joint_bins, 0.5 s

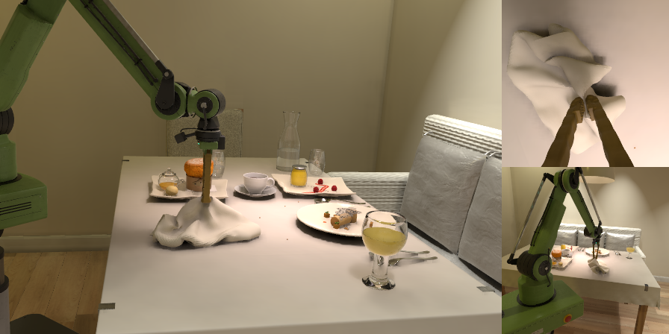R joints 68 31 136 1 90 -23, 306 -629 97, 0 0 -100, 71 71 0, 2. Torso joints 180. Camera -790 -1472 499, 82 53 -22, 55 -83 6

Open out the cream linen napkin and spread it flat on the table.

129 127 126 128 128 127 0 128
